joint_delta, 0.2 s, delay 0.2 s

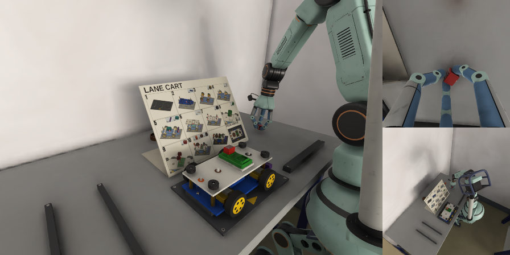R joints 24 8 124 20 38 88, 344 -125 36, 8 11 -99, -61 -78 -13, 20, tips 0 -10 146, 21 11 149, -17 10 148. Torso joints 165. Base. Camera -94 667 360, 71 -60 -37, -64 -76 0

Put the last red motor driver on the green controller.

R682511536850670066486t500500500i491500497m508500497 B500500500
